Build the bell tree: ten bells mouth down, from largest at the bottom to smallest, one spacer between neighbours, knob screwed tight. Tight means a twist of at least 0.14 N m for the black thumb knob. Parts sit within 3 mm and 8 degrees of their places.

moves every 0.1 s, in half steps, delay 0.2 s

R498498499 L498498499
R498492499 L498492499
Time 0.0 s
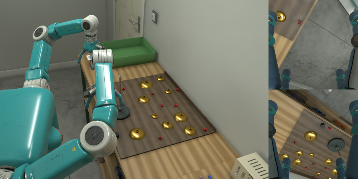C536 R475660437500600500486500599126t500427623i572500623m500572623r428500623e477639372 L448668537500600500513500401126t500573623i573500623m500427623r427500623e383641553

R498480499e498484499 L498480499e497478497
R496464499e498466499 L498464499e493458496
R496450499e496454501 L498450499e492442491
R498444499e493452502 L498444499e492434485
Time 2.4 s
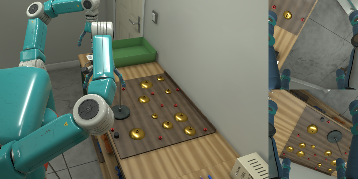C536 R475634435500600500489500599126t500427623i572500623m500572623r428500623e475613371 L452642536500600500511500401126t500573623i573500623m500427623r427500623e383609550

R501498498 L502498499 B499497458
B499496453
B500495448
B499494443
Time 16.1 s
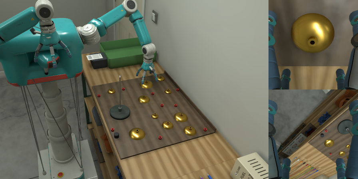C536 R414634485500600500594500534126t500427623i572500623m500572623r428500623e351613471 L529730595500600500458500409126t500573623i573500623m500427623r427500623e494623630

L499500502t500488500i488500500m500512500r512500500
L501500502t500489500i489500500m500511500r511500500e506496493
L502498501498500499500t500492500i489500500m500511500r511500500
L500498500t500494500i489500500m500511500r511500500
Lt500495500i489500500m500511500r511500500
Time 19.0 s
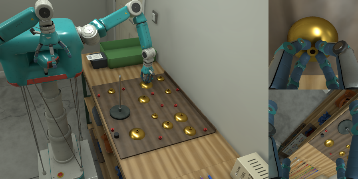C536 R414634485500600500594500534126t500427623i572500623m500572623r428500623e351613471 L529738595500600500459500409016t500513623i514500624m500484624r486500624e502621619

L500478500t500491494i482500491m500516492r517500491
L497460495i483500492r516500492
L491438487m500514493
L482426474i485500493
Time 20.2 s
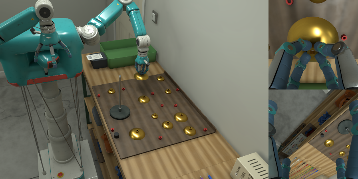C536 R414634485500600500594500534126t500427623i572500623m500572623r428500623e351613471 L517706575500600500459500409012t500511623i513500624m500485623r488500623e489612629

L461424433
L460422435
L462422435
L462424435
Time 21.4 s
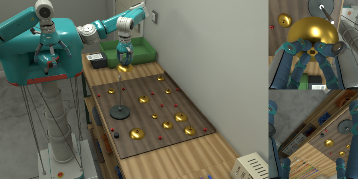C536 R414634485500600500594500534126t500427623i572500623m500572623r428500623e351613471 L491665529500600500459500409012t500511623i513500624m500486623r488500623e512620598

L491532489e504508485
L498522501e501506496
L499510502
Lr514500493
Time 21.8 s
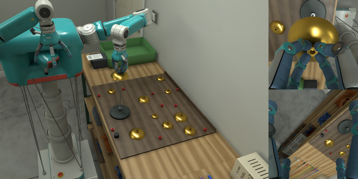C536 R414634485500600500594500534126t500427623i572500623m500572623r428500623e351613471 L486672520500600500459500409012t500511623i513500624m500486623r488500623e515624586

hold
hold
hold
hold
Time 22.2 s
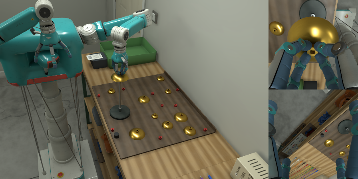C536 R414634485500600500594500534126t500427623i572500623m500572623r428500623e351613470 L486673520500600500459500409012t500511623i513500624m500486623r487500623e515624587

L499498502
L502500501
L502504501
L499504502
L499504502
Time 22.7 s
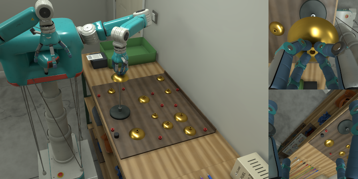C536 R414634485500600500594500534126t500427623i572500623m500572623r428500623e351613470 L486674520500600500459500409012t500511623i513500624m500486623r487500623e515624587

L499504502
L499504502
hold
hold
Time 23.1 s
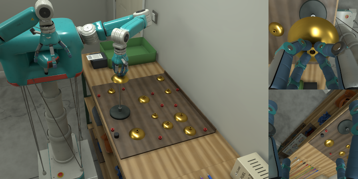C536 R414634485500600500594500534126t500427623i572500623m500572623r428500623e351613470 L486676520500600500459500409012t500511623i513500624m500486623r487500623e515624587

hold
hold
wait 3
L501504504496500513500
L503514505490502526500
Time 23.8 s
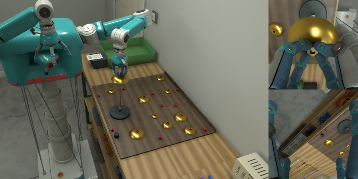C536 R414634485500600500594500534126t500427623i572500623m500572623r428500623e351613470 L486676520500600500459500409012t500511623i513500624m500486623r487500623e515625587

L507522506489500532500
L507526504487500532500
L507530506487500532500
L507538506489500532500
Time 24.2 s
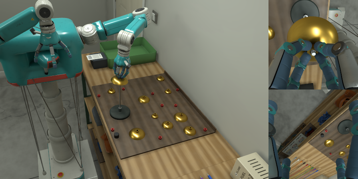C536 R414634485500600500594500534126t500427623i572500623m500572623r428500623e351613470 L487680520484599494460488409012t500511623i512500624m500486623r487500624e514624593

L505546505489500532500
L505552505489500530500i486501493m500511494r517501491
L501558504493500519500i489501494m499509495r513501493
L497566503i490501495m499508496r513501493
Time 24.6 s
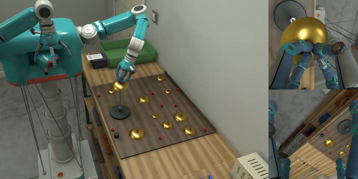C536 R414634485500600500594500534126t500427623i572500623m500572623r428500623e351613470 L487687521462591486465471411007t500509621i509500622m500489621r489500623e512623599

L497568503i491501495m499507496r513501493
L498568501i491501495m499507496r513501493
L498566501i491501496m499507497r514501493
L498564501i491501495m499507497r514501493
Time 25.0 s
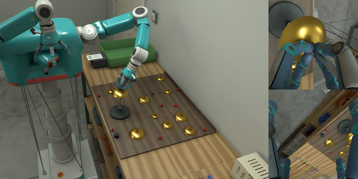C536 R414634485500600500594500534126t500427623i572500623m500572623r428500623e351613470 L488700521454587482467465412007t500510622i509500622m500490621r488500623e514626598

L498566501i491502495m499507497r514502493
L496568501i491502495m498506496r514502492
L496566501i491502496m498506497r514502493
L498564501i491502496m498506497r514502493
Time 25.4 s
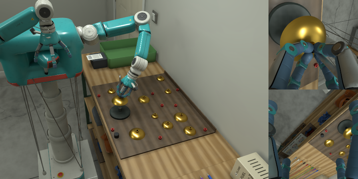C536 R414634485500600500594500534126t500427623i572500623m500572623r428500623e351613470 L488714521454587482467465412007t500510622i508500622m500490621r488500623e516632594

L498554499i491502495m498506497r514502492
L498542499i492502495m498506497r515502492
L498526499t499492496i492502495m498506497r515502492e503512482
L496516501i492502496m498506498r515502492
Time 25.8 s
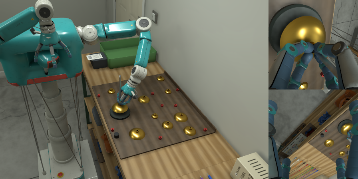C536 R414634485500600500594500534126t500427623i572500623m500572623r428500623e351613470 L488727521454587483467465412007t500510622i508500622m500490621r488500623e518639590

L496508501i492503496m497505498r515503492
Li492503496m497505498r515503492
Lt499493496i492503496m497505498r515503492
Lt499493496i493503496m497505498r515503492
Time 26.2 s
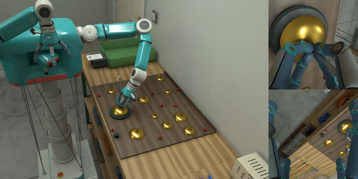C536 R414634485500600500594500534126t500427623i572500623m500572623r428500623e351613470 L488730521454587482467465412007t500510622i508500622m500490621r488500623e518640588

Lt499494497i494502497m498504498r512502494
Lt500498499i498501499m499501499r504501498
L496502501t500501500i501500500m500499500r499500500
Lt500502500i502500500m500498500r498500500
Lt500503500i504500501m500496501r497500500
Lt500504500i506500501m500494501r496500500
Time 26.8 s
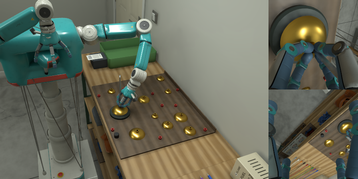C536 R414634485500600500594500534126t500427623i572500623m500572623r428500623e351613470 L488731521455587482467465412008t500511622i508500622m500490621r487500624e518640588

L498498501t500511501i517500501m500485502r489500500
L507490504i518500501m500488502
L520484510501500498500i511500500m500493501
L539480515502500494500t500503500i503500500
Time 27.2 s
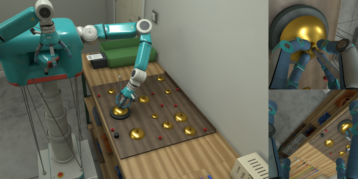C536 R414634485500600500594500534126t500427623i572500623m500572623r428500623e351613470 L488731521454587483467465412025t500519623i518500622m500480622r480500624e518641588

L554480522505500489500m500499500r499500499
L554480522508500479500t500501500
L549478518510500472500
L543480516511500468500
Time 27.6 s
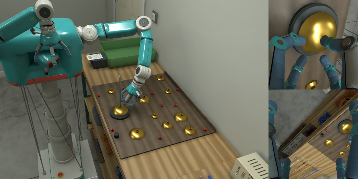C536 R414634485500600500594500534126t500427623i572500623m500572623r428500623e351613471 L497728525460590485465470411034t500524623i525500623m500476623r475500623e517637591

L541482518513500468500
L543480518513500468500
L545480519511500470500
L541482516510500474500
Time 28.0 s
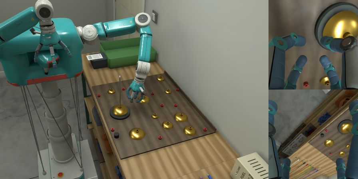C536 R414634485500600500594500534126t500427623i572500623m500572623r428500623e351613470 L507724528482598494460487409035t500524623i525500623m500476623r475500623e516633593

L534486512508500479500
L519492505
L508496502
hold
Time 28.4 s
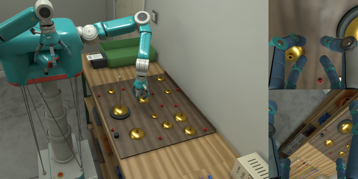C536 R414634485500600500594500534126t500427623i572500623m500572623r428500623e351613470 L516722531499600500459499409035t500524623i525500623m500476623r475500623e516631594

hold
L498496501
L495496496
L488498484499500502500
L476498466498500506500
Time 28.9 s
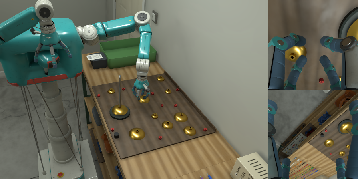C536 R414634485500600500594500534126t500427623i572500623m500572623r428500623e351613470 L516722531499600500459500409035t500524623i525500623m500476623r475500623e516631594

L465496448496498507500e509514461
L455494433496498507500e510512444
L445490422497498510500e508508429
L436484417500500508500e503506416
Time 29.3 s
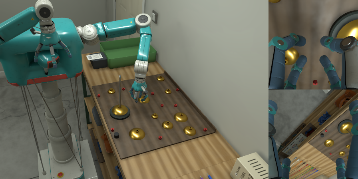C536 R414634485500600500594500534126t500427623i572500623m500572623r428500623e351613470 L512722524496600499460497409035t500524623i525500623m500476623r475500623e517634589

L431474414e498498412
L428468415501502502500e489488406
L431462422500502500500e482476410
L434458431501502496500e475468414
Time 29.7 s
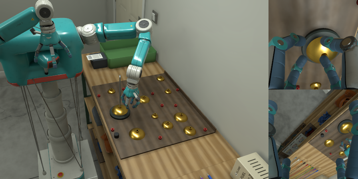C536 R414634485500600500594500534126t500427623i572500623m500572623r428500623e351613470 L498719506491600498460494408035t500524623i525500623m500476623r475500623e518635572

L442458440502502492500e469464418
L450460450503500490500e468462431
L459464461501500490500e470466446
L470470473500500492500e474470461
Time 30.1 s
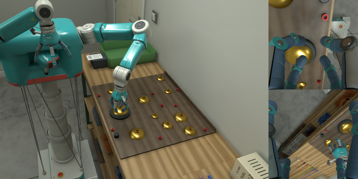C536 R414634485500600500594500534126t500427623i572500623m500572623r428500623e351613471 L484711491493600500458497409035t500524623i525500623m500476623r475500623e513628553

L482478484500500494500e482478476
L491486493e491490489
Le497496497
hold
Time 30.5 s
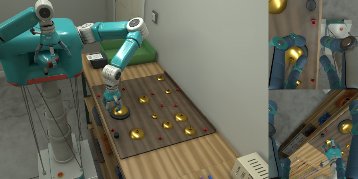C536 R414634485500600500594500534126t500427623i572500623m500572623r428500623e351613471 L478705484500600500459500409035t500524623i525500623m500476623r475500623e507622543

L500496500
hold
L499506502
L499526502
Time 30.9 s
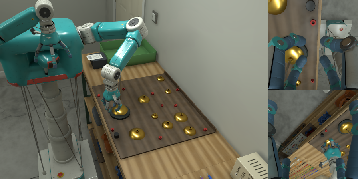C536 R414634485500600500594500534126t500427623i572500623m500572623r428500623e351613471 L478705483500600500459500409035t500524623i525500623m500476623r475500623e507621543

L499548502
L499566502
L499576504
L499574504
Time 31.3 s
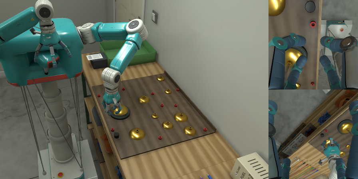C536 R414634485500600500594500534126t500427623i572500623m500572623r428500623e351613471 L478711483500600500459500409035t500524623i525500623m500476623r475500623e507624541

L498566501
L498554501
L499542502
L499530504
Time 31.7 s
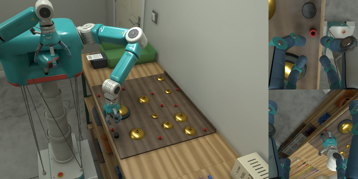C536 R414634485500600500594500534126t500427623i572500623m500572623r428500623e351613471 L477727484500600500459500409035t500524623i525500623m500476623r475500623e506633537

L499518502
hold
L498498501
Le497492497
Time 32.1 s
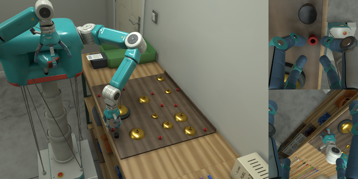C536 R414634485500600500594500534126t500427623i572500623m500572623r428500623e351613471 L477735484500600500459500409035t500524623i525500623m500476623r475500623e506638535

hold
hold
hold
L502514501
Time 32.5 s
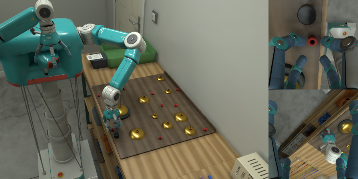C536 R414634485500600500594500534126t500427623i572500623m500572623r428500623e351613471 L477735484500600500459500409035t500524623i525500623m500476623r475500623e505638534

L502530501
L501528502
L500516500
L499506502
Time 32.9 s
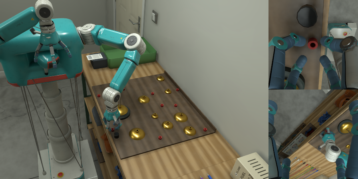C536 R414634485500600500594500534126t500427623i572500623m500572623r428500623e351613471 L478739484500600500459500409035t500524623i525500623m500476623r475500623e505640533

hold
hold
hold
L500498500t500495500i496500500m500504500r504500500
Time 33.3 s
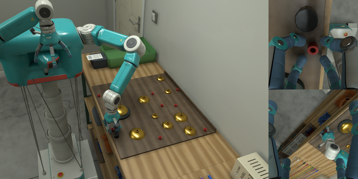C536 R414634485500600500594500534126t500427623i572500623m500572623r428500623e351613471 L478742484500600500459500409035t500524623i525500623m500476623r475500623e505642533

L500500500
Lt500495500m500504500
Lt500495500i496500500m500505500r504500500
Lt500495500i496500500m500505500r504500500
Lt500495500i496500500m500505500r504500500
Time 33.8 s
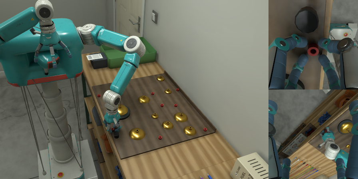C536 R414634485500600500594500534126t500427623i572500623m500572623r428500623e351613471 L478742484500600500459500409027t500519623i521500623m500479623r479500623e505642532

L499498502t500495500i496500500m500505500r504500500
L499500502t500495500i496500500m500505500r504500500
Li496500500m500505500r504500500
Lt500501499i496500500m500500499r504500500
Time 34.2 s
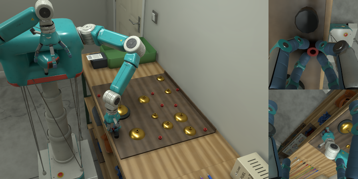C536 R414634485500600500594500534126t500427623i572500623m500572623r428500623e351613471 L478742484500600500459500409016t500513623i517500623m500484623r483500623e505642532

L499494502t500501499i496500500m500500499r505500500
L499490502t500498499i499500500m500503499r501500500
L500478500t500494498i494500497m500509497r505500497
L500462500t500491496i489500494m500514494r510500494
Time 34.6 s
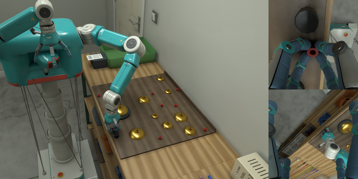C536 R414634485500600500594500534126t500427623i572500623m500572623r428500623e351613471 L478742484500600500459500409015t500513623i514500623m500484624r486500624e505642532

L500438506t500490495i487500492m500516492r513500492
L501416513t500490495i488500493r512500493
L502400521r512500494
L504394530e515436550
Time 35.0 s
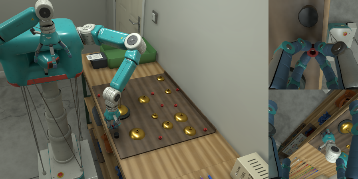C536 R414634485500600500594500534126t500427623i572500623m500572623r428500623e351613471 L478735484500600500459500409012t500511623i513500623m500486623r487500622e506638535

L505392535e513438556
L507394535e512446560
L507396533e510454561
L510394532e506458560
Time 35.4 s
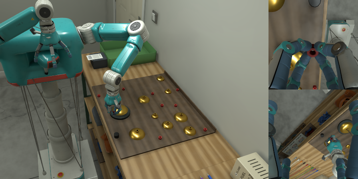C536 R414634485500600500594500534126t500427623i572500623m500572623r428500623e351613470 L479713489500600499459499409012t500511623i513500622m500486623r487500622e509624546

L509396534e504464559
L508396538e503468561
L510398544e502474565
L514404552e501482569
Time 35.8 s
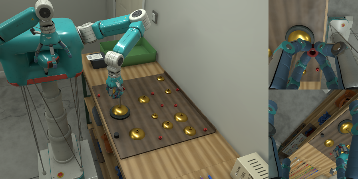C536 R414634485500600500594500534126t500427623i572500623m500572623r428500623e351613470 L481691496500600499459499409012t500511623i513500622m500486623r487500622e511615559

L517424565e503494576
L519448574t500490495i489500495m500516492r511500495
L518480569
L513508558
